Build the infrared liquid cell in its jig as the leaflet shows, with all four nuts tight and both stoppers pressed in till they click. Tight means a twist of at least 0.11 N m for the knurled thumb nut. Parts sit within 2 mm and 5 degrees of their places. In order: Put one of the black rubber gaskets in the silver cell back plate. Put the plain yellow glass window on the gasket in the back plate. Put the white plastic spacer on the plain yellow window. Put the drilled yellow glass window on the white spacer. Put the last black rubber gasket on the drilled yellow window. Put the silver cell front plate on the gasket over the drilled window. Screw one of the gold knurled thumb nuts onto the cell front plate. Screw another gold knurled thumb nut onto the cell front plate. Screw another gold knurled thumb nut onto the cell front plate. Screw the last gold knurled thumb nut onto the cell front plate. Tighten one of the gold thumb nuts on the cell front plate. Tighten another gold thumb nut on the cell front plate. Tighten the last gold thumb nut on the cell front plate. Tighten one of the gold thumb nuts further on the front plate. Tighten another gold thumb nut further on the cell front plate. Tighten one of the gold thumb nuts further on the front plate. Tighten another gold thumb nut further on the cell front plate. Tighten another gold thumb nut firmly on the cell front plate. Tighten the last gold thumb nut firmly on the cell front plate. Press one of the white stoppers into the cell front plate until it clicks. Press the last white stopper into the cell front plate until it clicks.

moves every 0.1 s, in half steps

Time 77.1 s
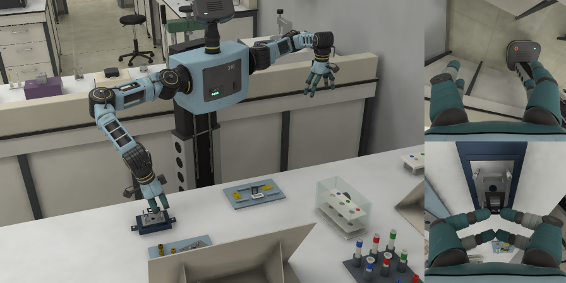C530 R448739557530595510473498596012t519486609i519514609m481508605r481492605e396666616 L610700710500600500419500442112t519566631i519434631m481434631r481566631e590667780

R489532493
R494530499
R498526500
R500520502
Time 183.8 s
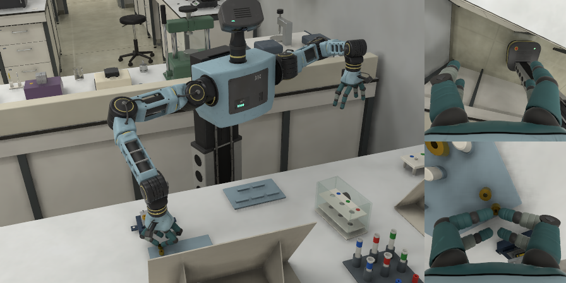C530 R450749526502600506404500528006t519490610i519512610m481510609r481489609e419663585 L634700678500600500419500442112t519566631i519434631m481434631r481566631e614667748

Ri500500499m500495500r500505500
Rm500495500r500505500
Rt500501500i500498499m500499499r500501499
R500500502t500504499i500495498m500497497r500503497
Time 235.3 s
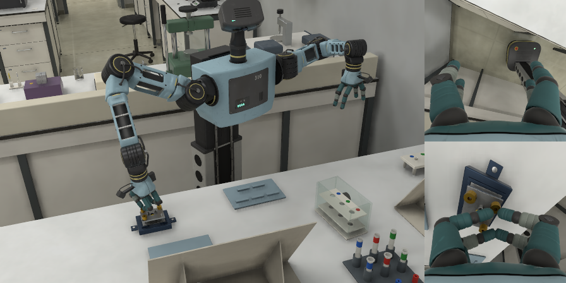C530 R436739560511599508443500582005t519490609i519511609m481506607r481494607e415635611 L634700678500600500419500442112t519566631i519434631m481434631r481566631e614667748

R507500479500658498500
R502500478499658498500
R495500478500658498500
R491500479500658500500
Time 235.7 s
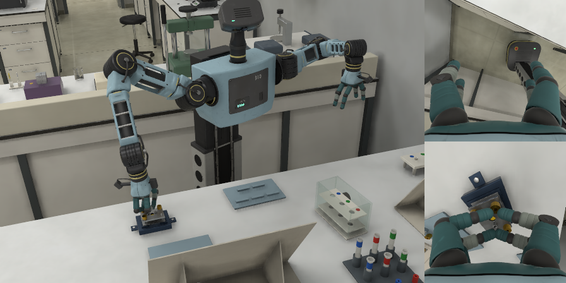C530 R436739555514599496525500597005t519490609i519511609m481506607r481494607e418631610 L634700678500600500419500442112t519566631i519434631m481434631r481566631e614667748

R486500482500658500500
R481500487500658500500
R478500490500658500500
R475500494500658500500
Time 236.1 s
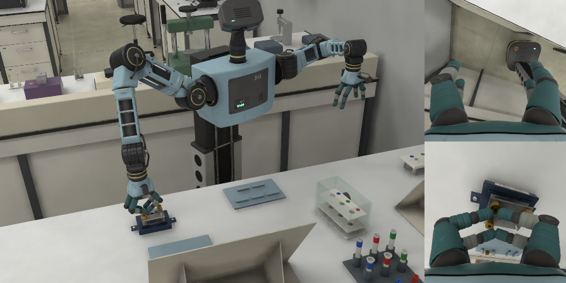C530 R433739552506599488590500544005t519490609i519511609m481506607r481494607e426623604 L634700678500600500419500442112t519566631i519434631m481434631r481566631e614667748

R473500499500658500500
R474500506500656500500
R475500510500656502500
R477500517500656502500e583484442
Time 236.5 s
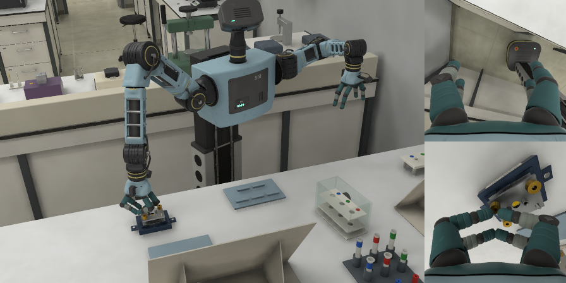C530 R429739552495599488592500460005t519490610i519511609m481506607r481494607e439617594 L634700678500600500419500442112t519566631i519434631m481434631r481566631e614667748

R480500522500658502500e577492449
R483500525500658502500e555498462
R487500526500650500500t500505497i500493496m500496498r500504498e535502474
R492500523500614500500t500502499i500498499m500499499r500501499e518502484
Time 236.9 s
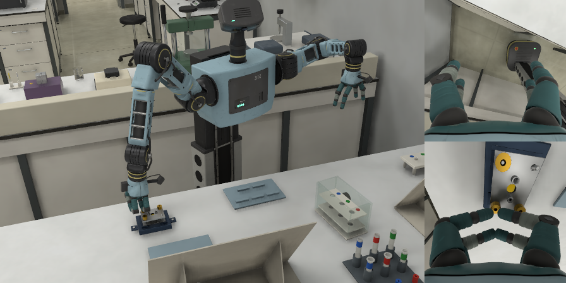C530 R426739555487599495531500405005t519490610i519511610m481506607r481494607e449616587 L634700678500600500419500442112t519566631i519434631m481434631r481566631e614667748

R496500516500572500500t500499500i500501500m500501500r500499500e510502492
R498500510500536500500t500496500i500503500m500503500r500497500e505502497
Rt500494500i500505500m500505500r500495500e502502499
Ri500506500m500507501r500493501
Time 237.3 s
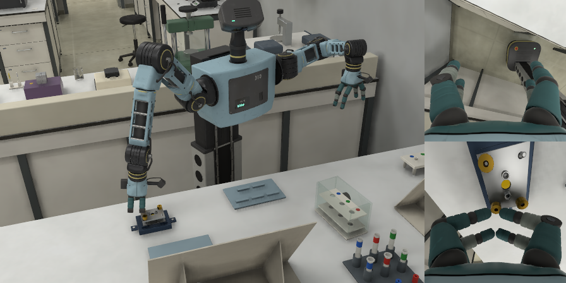C530 R426739556487599499509500400012t519486610i519514610m481509608r481491608e450616586 L634700678500600500419500442112t519566631i519434631m481434631r481566631e614667748

Ri500503500
R500500500i500500499m500504501r500496501
hold
R500500500500492500500
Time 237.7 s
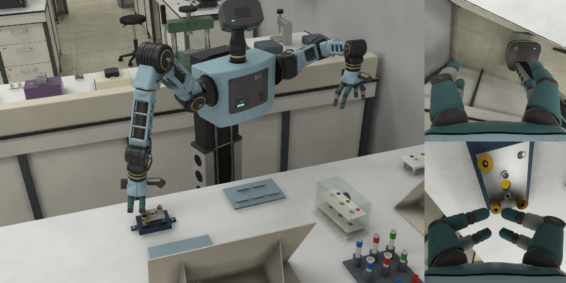C530 R426739556487599499509500400015t519485610i519516609m481514609r481486609e450616586 L634700678500600500419500442112t519566631i519434631m481434631r481566631e614667748

R502500492500452502500i500499500
R506500485501404502500m500501500e466500520
R511500480502366500500
R515500481500350500500
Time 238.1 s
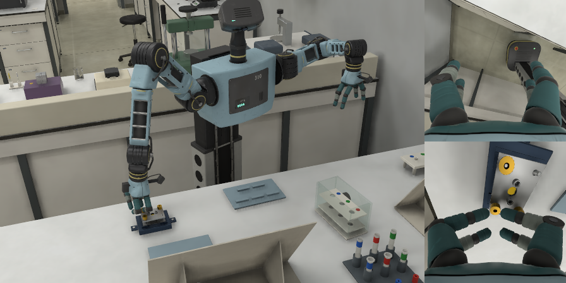C530 R427739554488599493556501417014t519485610i519515609m481515609r481486609e446616589 L634700678500600500419500442112t519566631i519434631m481434631r481566631e614667748

R518500484500344500500
R521502489500342500500r500499500
R524500494500340500500
R526500496500340500500
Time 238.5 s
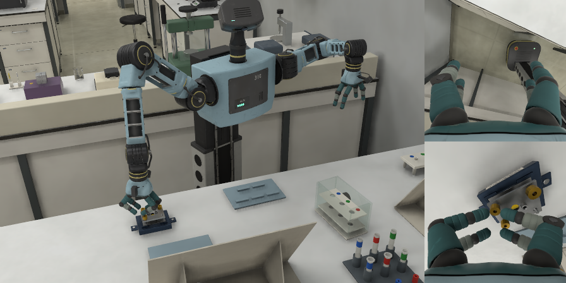C530 R431739552498599487599501489014t519485610i519515609m481515609r481485609e434619597 L634700678500600500419500442112t519566631i519434631m481434631r481566631e614667748

R524500502500340500500
R525500508500340500500e420558564
R521500514500340498500
R520500518500340498500
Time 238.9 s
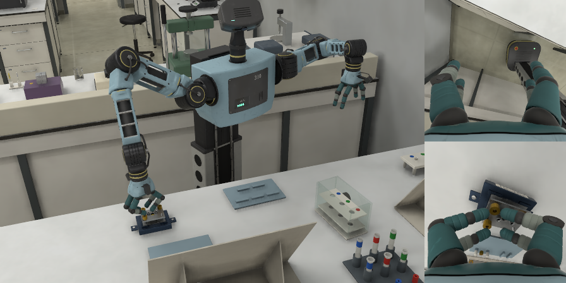C530 R435739553509599490572500569014t519485610i519515609m481515609r481485609e421627608 L634700678500600500419500442112t519566631i519434631m481434631r481566631e614667748

R515500522500342498500
R510500525500340498500
R503500528500340500500
R499500527500340500500
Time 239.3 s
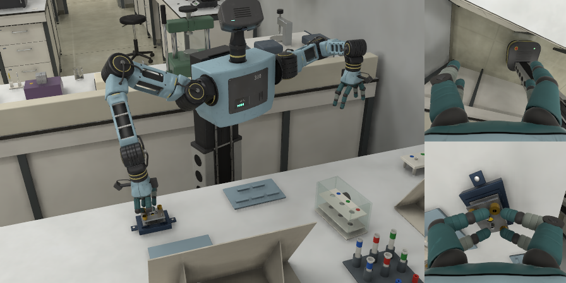C530 R436740557513599501493500600014t519485610i519515609m481515609r481485609e415634612 L634700678500600500419500442112t519566631i519434631m481434631r481566631e614667748

R494500525500340500500e484530506
R488500524500340498500e486528505
R482500520502340499500e489524501
R477498517502342500500e492518500
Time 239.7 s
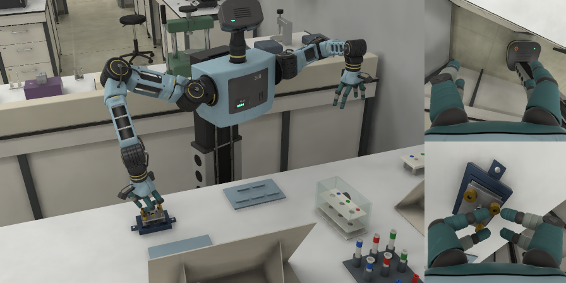C530 R434740561508599511419500559014t519485610i519515609m481515609r481485609e412639613 L634700678500600500419500442112t519566631i519434631m481434631r481566631e614667748

R477498511500342500500
R476500506500340500500
R475500500502340500500
R474500496502340500500t500505499i500495500m500495500r500505500
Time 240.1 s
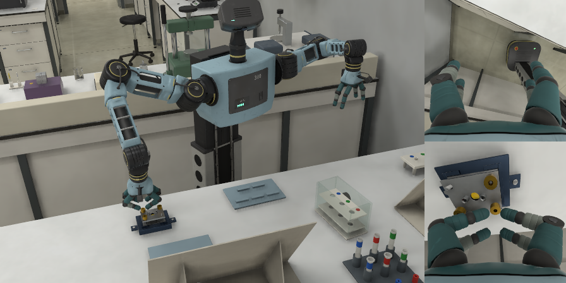C530 R430740562496599513403499476014t519485610i519515609m481515609r481485609e412640613 L634700678500600500419500442112t519566631i519434631m481434631r481566631e614667748

R476500488502340500500e497504503
R479500486502348500500t500505500i500495500e499502504
R486498488500384500500t500505500i500500499m500495500r500505500e498504508
R492500492500428500500t500499500i500501500m500495500r500505500
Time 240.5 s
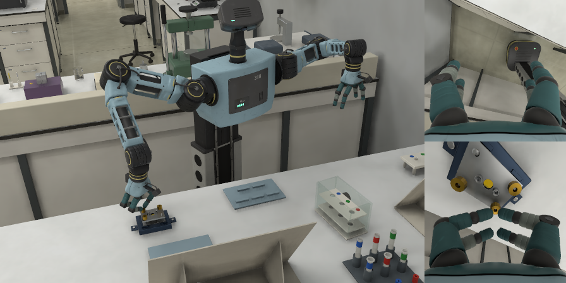C530 R427739560488599507447500415005t519490609i519512609m481509609r481490609e412641613 L634700678500600500419500442112t519566631i519434631m481434631r481566631e614667748

R497500495500462500500m500495500r500505500
R499502498500490500500t500499500m500498500r500503500
R503500505500538500500t500504499i500497498m500499498r500502498
R509500513500590500500t500506497i500494496m500497496r500503496
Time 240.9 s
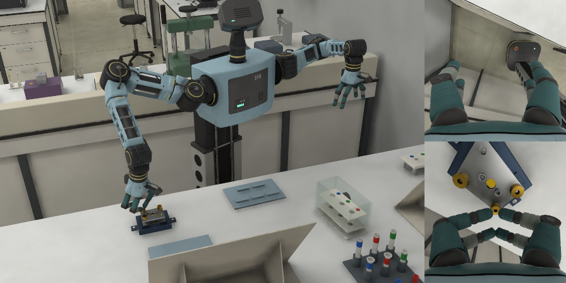C530 R427739559488599507447500415005t519490609i519511608m481507609r481493609e412641613 L634700678500600500419500442112t519566631i519434631m481434631r481566631e614667748

R515500516500630500500t500504498i500496497m500498497r500502497
R519500515500648500500t500504498i500495497m500497498r500502498e501502496
R522500510500654500500i500494497m500497498r500503498e501500496
R525500506500656500500m500496498
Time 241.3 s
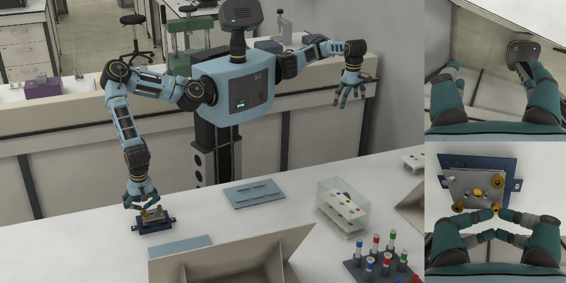C530 R430739562497599513402500478005t519491609i519512609m481506607r481494607e412641613 L634700678500600500419500442112t519566631i519434631m481434631r481566631e614667748

R525500500500658500500t500505497i500493496m500496497r500504497
R524502496500658500500e501494502
R521502491500658500500t500506496i500492494m500495496r500505496
R518502486500658500500
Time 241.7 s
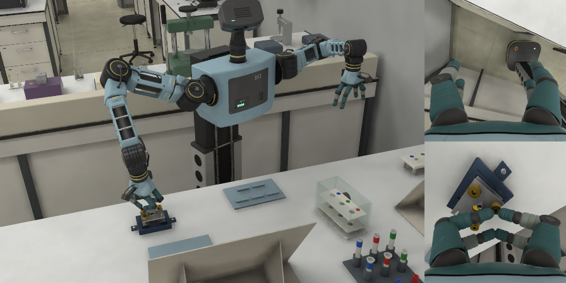C530 R435739561508599511420500560005t519491609i519511609m481506607r481494607e412639613 L634700678500600500419500442112t519566631i519434631m481434631r481566631e614667748

R515502483500658500500
R511502480500658500500
R505502479500658500500e513476497
R500502477500658500500
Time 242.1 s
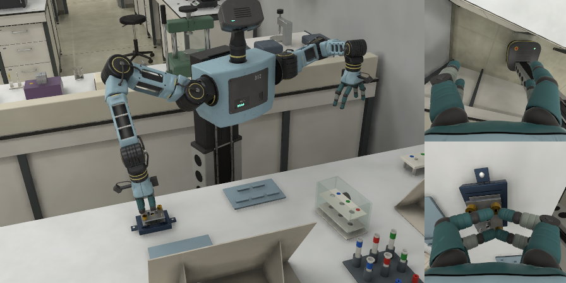C530 R436740557513599501494500600005t519491609i519511609m481506607r481494607e414636612 L634700678500600500419500442112t519566631i519434631m481434631r481566631e614667748

R495500478498658500500
R490500481498658500500
R485500484498658500500
R481500487498658500500e547452462
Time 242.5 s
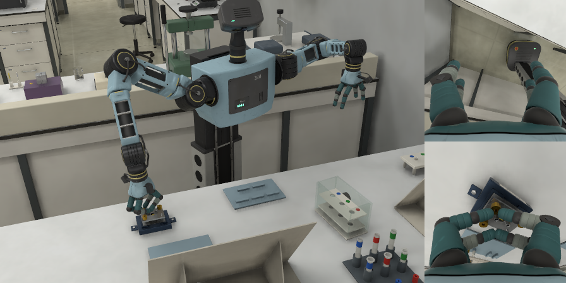C530 R435740553509599490572500570005t519491609i519511609m481506607r481494607e418630609 L634700678500600500419500442112t519566631i519434631m481434631r481566631e614667748

R479500493500656500500
R476500496498656500500
R475500502498658500500
R476500506498658501500
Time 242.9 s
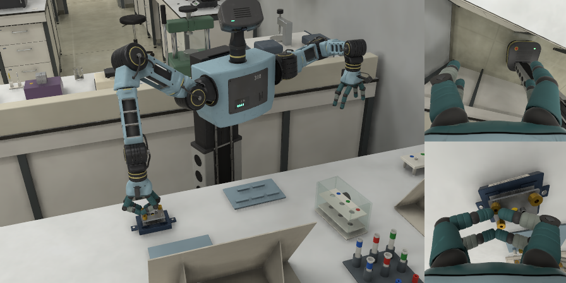C530 R431740551499599486600500491005t519491609i519512609m481506607r481494607e428622602 L634700678500600500419500442112t519566631i519434631m481434631r481566631e614667748

R476500513500658502500
R480500515500656502500
R482500520500656500500e578486445
R486500521500650502500t500504497i500494496m500496498r500504498e566492453
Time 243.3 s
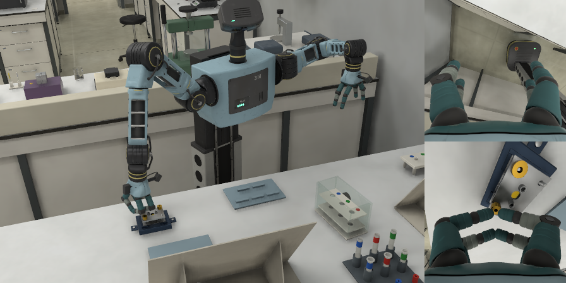C530 R427740554489599492558500419005t519491609i519512609m481506607r481494607e442617591 L634700678500600500419500442112t519566631i519434631m481434631r481566631e614667748

R491500518500614502500t500501499i500498499m500499499r500501499e548498467
R495500513500572502500t500499500i500501500m500501500r500499500e533500475
R499500506500536500500t500497500i500504500m500503500r500497500
Rt500495500i500506500m500505500r500495500
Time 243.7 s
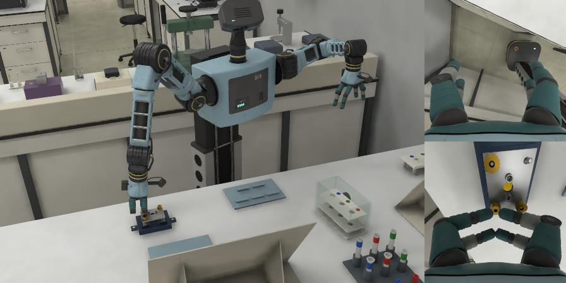C530 R426740556486599498520501402008t519489609i519513609m481508607r481492607e448617587 L634700678500600500419500442112t519566631i519434631m481434631r481566631e614667748

Rt500495500i500503500
Rt500497500m500505500r500495500
Ri500499500m500504501r500496501
hold
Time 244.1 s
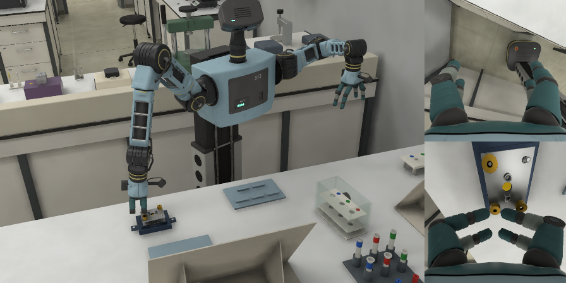C530 R426740556486599498519501402014t519485609i519515609m481513608r481487608e449617587 L634700678500600500419500442112t519566631i519434631m481434631r481566631e614667748

R500500502498492500500m500502501r500498501
R501500496498450500500m500502501
R503500488498404500500r500499501
R510500484498366500500
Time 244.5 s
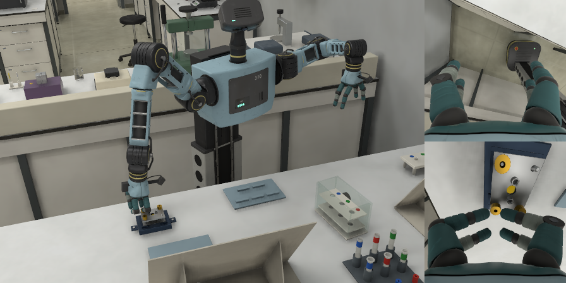C530 R427740554488599493547500412014t519485609i519515609m481515609r481486609e446617589 L634700678500600500419500442112t519566631i519434631m481434631r481566631e614667748

R514500485500348500500
R519500488500342500500e416520561
R523500491500340502500e408530570
R524500494498340501500e407540574
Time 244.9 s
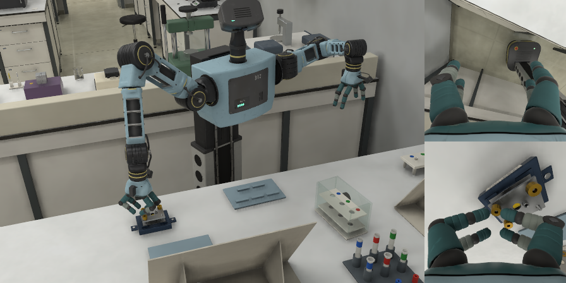C530 R430740552497599487598500478014t519485609i519515609m481515609r481485609e434619597 L634700678500600500419500442112t519566631i519434631m481434631r481566631e614667748

R525500498498340501500
R526500504500340500500
R524500512500340500500
R520500518500340500500
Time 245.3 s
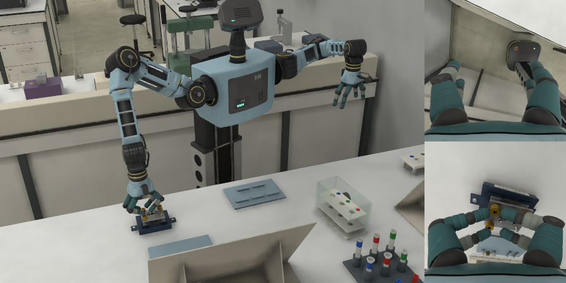C530 R434740553508599489579500561014t519485609i519515609m481515609r481485609e421627608 L634700678500600500419500442112t519566631i519434631m481434631r481566631e614667748

R517500521500340500500
R513500524500340500500
R508500527500340500500
R502500525500338500500e476538514
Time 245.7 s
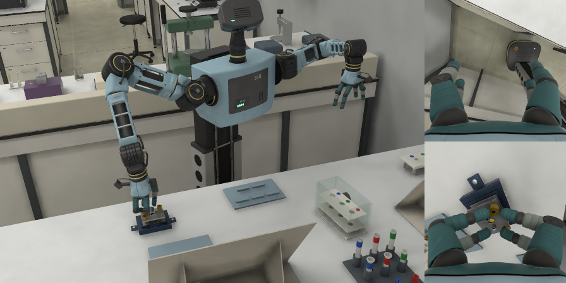C530 R436740557514599499504500600014t519485609i519515609m481515609r481485609e415634613 L634700678500600500419500442112t519566631i519434631m481434631r481566631e614667748

R496500526500338500500e481534510
R490500524500338500500e484528504
R484500523500340500500e489522501
R481498518500340500500e492518500
